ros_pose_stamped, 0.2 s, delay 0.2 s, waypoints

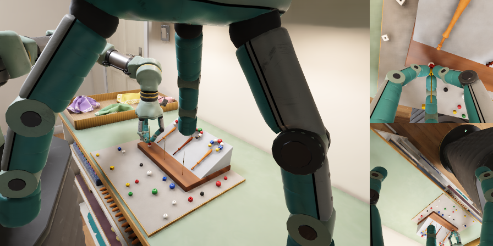R 330 -170 360, 0 0 -100, -57 82 0, 142, tips 0 -82 147, 71 41 147, -71 41 147. L 402 419 67, 0 0 -100, 95 -32 0, 6, tips 0 11 146, 10 -5 146, -9 -6 146. Base. Camera 299 -282 448, 29 87 -41, 95 -29 7
right_pose: {position: {x: 0.3299, y: -0.1700, z: 0.3604}, orientation: {x: 0.301, y: -0.954, z: -0.001, w: 0.001}}
right_gripper: {position: 0.1421}
right_thumb: {thumb_x: 0.0000, thumb_y: -0.0818, thumb_z: 0.1467}
right_index: {index_x: 0.0707, index_y: 0.0407, index_z: 0.1467}
right_middle: {middle_x: -0.0708, middle_y: 0.0407, middle_z: 0.1467}
left_pose: {position: {x: 0.4024, y: 0.4186, z: 0.0669}, orientation: {x: -0.813, y: -0.582, z: 0.001, w: 0.000}}
left_gripper: {position: 0.0063}
left_thumb: {thumb_x: 0.0000, thumb_y: 0.0108, thumb_z: 0.1456}
left_index: {index_x: 0.0103, index_y: -0.0054, index_z: 0.1457}
left_middle: {middle_x: -0.0095, middle_y: -0.0055, middle_z: 0.1459}
base: {forward: 0.0000, left: 0.0000, turn_left: 0.000}

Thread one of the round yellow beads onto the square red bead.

right_pose: {position: {x: 0.3296, y: -0.1706, z: 0.3604}, orientation: {x: 0.296, y: -0.955, z: -0.002, w: 0.000}}
left_pose: {position: {x: 0.4017, y: 0.4182, z: 0.0652}, orientation: {x: -0.814, y: -0.581, z: 0.001, w: -0.001}}
left_gripper: {position: 0.0031}
left_thumb: {thumb_x: 0.0000, thumb_y: 0.0094, thumb_z: 0.1454}
left_index: {index_x: 0.0079, index_y: -0.0037, index_z: 0.1446}
left_middle: {middle_x: -0.0076, middle_y: -0.0045, middle_z: 0.1450}
base: {forward: 0.0001, left: 0.0000, turn_left: 0.000}
